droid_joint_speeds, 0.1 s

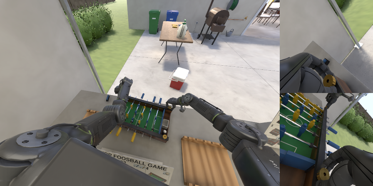R joints 63 15 -91 45 111 -40 -58, 604 -44 101, 0 0 -100, 35 94 0, 21, tips 12 20 105, 20 53 106, 6 54 106, -8 34 55, -18 33 50. L joints 41 2 20 47 -48 -77 78, 590 404 104, 0 0 -100, -3 -100 0, 21, tips 13 -21 104, 20 -55 105, 6 -55 105, -8 -34 56, -18 -32 50. Torso joints 860. Base. Camera 128 30 748, 62 24 -75, 36 -93 0

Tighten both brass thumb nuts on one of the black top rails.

[0.43, 0.20, -1.05, 0.82, -1.25, 1.04, 3.06, 0.95, -0.002, 0.063, -0.010, 0.001, -0.026, 0.001, 0.000, -0.028, -0.006, 0.000, 0.000, -0.021, 0.009, 0.000, -0.020, -0.08, 0.01, 0.00, 0.13, 0.09, 0.09, -0.22, 0.92, 0.000, 0.000, 0.000, 0.000, 0.028, -0.010, 0.000, 0.032, -0.007, 0.000, 0.000, 0.000, 0.000, 0.000, 0.000, 0.000, 0.000, 0.000, 0.00]
